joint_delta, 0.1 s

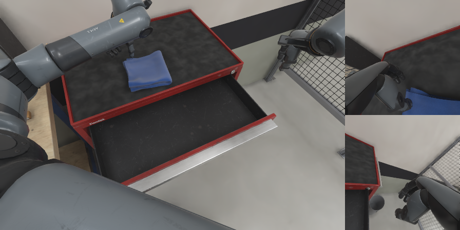R joints 73 68 -66 97 -121 59 -127, 644 -151 1092, 13 1 -99, 99 4 13, 26, tips 17 25 123, 25 68 124, 6 68 125, -14 68 121. L joints 38 61 -38 99 43 -107 111, 589 390 1023, -2 -11 -99, -17 -98 12, 52, tips 17 -13 124, 27 -81 125, 6 -81 125, -16 -81 121. Torso joints 733. Camera 116 23 1473, 50 18 -84, 34 -94 0

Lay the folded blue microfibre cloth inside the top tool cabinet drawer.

R500500500499500500500499t500499500i500500500m500500500r500499500 L481495502498499522501501t500501500i500500500m500500500r500501500
